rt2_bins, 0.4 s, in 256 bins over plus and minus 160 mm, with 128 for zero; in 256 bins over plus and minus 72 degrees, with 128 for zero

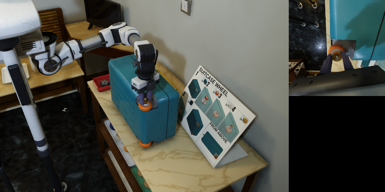R 559 -333 286, 0 1 -100, 97 26 0, 30. Base. Camera 153 -1120 1006, 36 70 -62, 89 -45 0

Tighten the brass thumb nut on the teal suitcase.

0 128 128 128 128 128 131 152 128 128 128
